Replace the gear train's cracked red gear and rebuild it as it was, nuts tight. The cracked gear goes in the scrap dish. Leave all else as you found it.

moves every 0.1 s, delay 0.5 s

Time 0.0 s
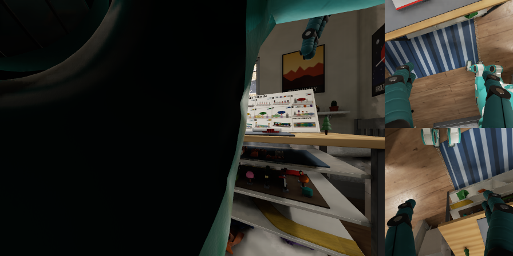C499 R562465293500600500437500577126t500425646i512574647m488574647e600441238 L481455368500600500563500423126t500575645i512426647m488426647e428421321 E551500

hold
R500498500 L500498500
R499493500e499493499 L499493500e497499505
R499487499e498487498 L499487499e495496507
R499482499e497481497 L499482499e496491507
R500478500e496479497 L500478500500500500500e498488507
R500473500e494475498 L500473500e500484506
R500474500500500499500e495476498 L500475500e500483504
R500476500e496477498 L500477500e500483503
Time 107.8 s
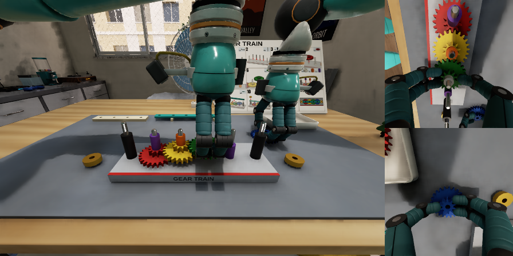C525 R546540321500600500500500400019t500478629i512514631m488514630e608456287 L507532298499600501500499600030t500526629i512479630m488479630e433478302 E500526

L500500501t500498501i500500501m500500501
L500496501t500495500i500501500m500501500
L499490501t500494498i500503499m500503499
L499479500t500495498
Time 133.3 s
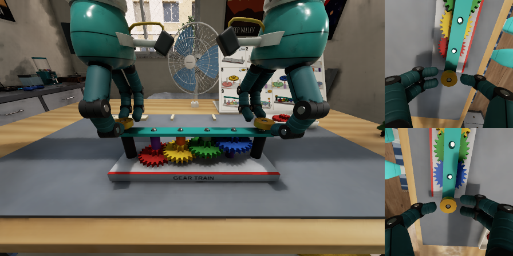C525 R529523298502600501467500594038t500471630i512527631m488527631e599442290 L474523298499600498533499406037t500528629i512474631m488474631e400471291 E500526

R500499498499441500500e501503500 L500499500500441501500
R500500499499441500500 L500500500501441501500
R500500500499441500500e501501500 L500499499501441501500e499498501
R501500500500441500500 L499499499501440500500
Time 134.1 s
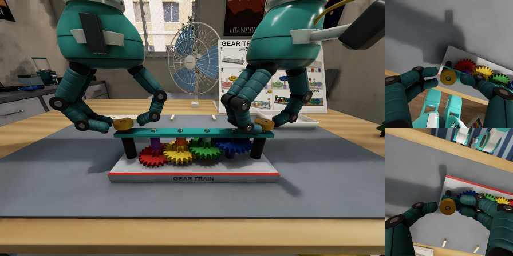C525 R529523297501600500414501449037t500472629i512527631m488527631e600445290 L473523298499600499586501551037t500528629i512474631m488474631e400472291 E500526

R501499501500440500500 L501499500501440500500
R500500501500440500500 L500500500501441500500
R500502500499441500500t500504500i500496500m500496500e503503500 L500502500500441500500t500495500i500504500m500504500
R500500501500441501500t500505500i500495500m500495500 L500500500500440500500t500494500i500505500m500505500
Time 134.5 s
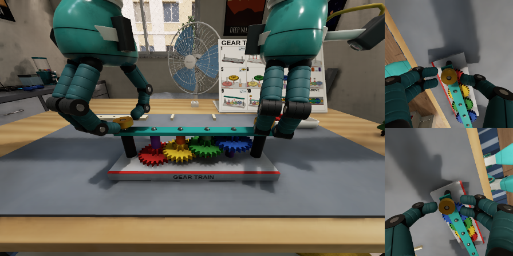C525 R529522297501600500485500401037t500472629i512527631m488527631e601446290 L473522298500600499515501599037t500528629i512474631m488474631e399472291 E500526

R500501501500444500500i500495500m500495500 L501501500500444500500i500505500m500505500
R501501500500465500500t500503500i500495500m500495500 L501501500500465500500t500497500i500505500m500505500
R501501500500487500500t500497500i500495500m500495500 Lt500503500i500505500m500505500
Rt500497500i500495500m500495500 Li500505500m500505500
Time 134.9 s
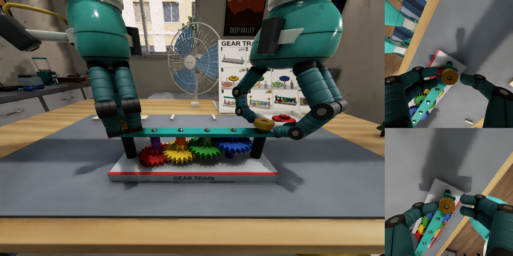C525 R530523297500600500567500426036t500473629i512526631m488526631e602448290 L473523298500600500433500574036t500527629i512474631m488474631e399472291 E500526

Ri500495500m500495500 L500500500500500500500i500505500m500505500
Ri500495500m500495500 L500500500i500505500m500505500
Ri500495500m500495500 Li500505500m500505500
Ri500495500m500495500 Li500500499m500505500
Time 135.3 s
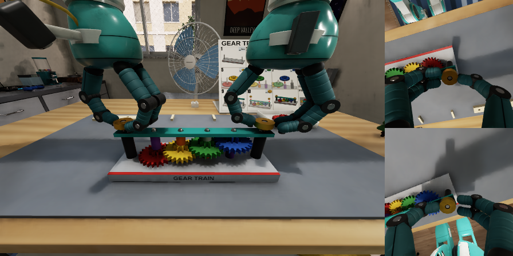C525 R530523297500600500596500471027t500476630i512520631m488520631e603449289 L474523298500600500404500529026t500523630i512481631m488480631e400473291 E500526

Ri500498500m500495500 Lt500496500i500501500m500501500
Rt500505499i500499499m500499499 Lt500494499i500502499m500501499
R498501501500516500500t500508498i500498498m500498498e497496501 L499501500500516500500t500492498i500505498m500503498
R498501501500539500500t500510497i500495497m500496497 L499501500500539500500m500504497e499497500
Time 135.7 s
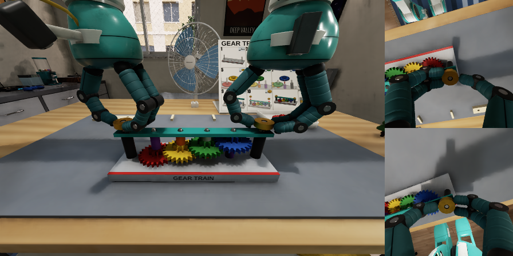C525 R530523297500600500596500471024t500473630i512514631m488515631e602449289 L474523298500600500404500529024t500526629i512485631m488486631e400473291 E500526

R499500500500554500500t500509496i500494496m500493496 L499500499500554500500t500493497i500507497m500506497
R499500499500559500500t500509497i500492497m500491496 L499500499500559500500t500493497i500508497
R499500499500560500500 L499500499500560500500t500492497m500507497
R499499500500560500500e499497500 L499500499500559500500t500491496i500509496
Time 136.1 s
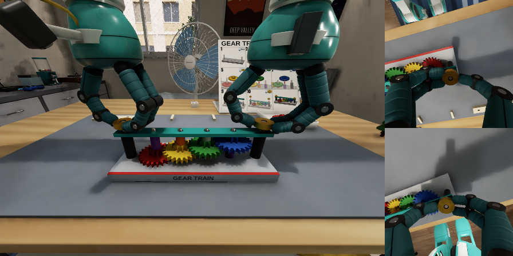C525 R530523297500600500593500463021t500476629i512513631m488514631e602448290 L474523298500600500407500537020t500523630i512485631m488487631e400473291 E500526

R499500500500559500500 L499500500500559500500
R500500501500559500500e497495500 L499500500500560500500
R500500501500560500500 L499500500500560500500
R500500501500560500500 L500500501500560500500e499496500
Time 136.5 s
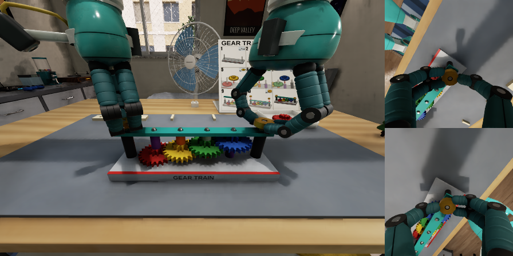C525 R529523297500600500534500406018t500477629i512512630m488513630e602448290 L473523297500600500466500594019t500522629i512485631m488487630e399472291 E500526

R500500501500560500500 L500500501500559500500
R501500501500560500500e500495499 L500500501500559500500
R501500501500559500500 L500499501500560500500
R501500501500559500500 L501500501500560500500
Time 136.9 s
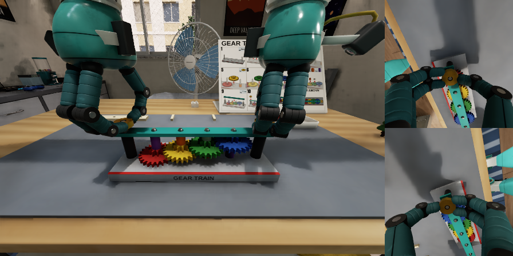C525 R529523297500600500449500414018t500478630i512512631m488513631e601446290 L473523297500600500551500586019t500522629i512486631m488487631e399472291 E500526

R501500501500560501500e500498499 L501500501500559500500
R501500501500560501500 L501499501500559500500
R502500501500560500500e499495499 L501499501500560500500
R502500501500559500500 L501500501500560500500
